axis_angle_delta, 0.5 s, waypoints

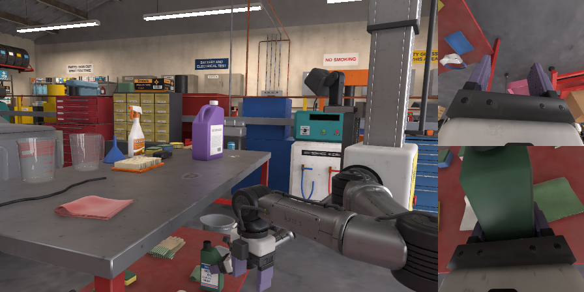R 631 44 430, 88 23 -42, 25 -97 0, 58. L 183 527 760, -1 0 -100, -97 25 1, 65. Base. Camera -128 1103 1135, 57 -81 -12, -81 -58 2

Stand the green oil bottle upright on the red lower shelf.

right position: 0.1 0.0 -1.6; rotation: 0.06 0.51 0.86 0.5; gripper: 4.8
left position: 0.1 0.0 0.0
base: 0.0 0.0 0.0
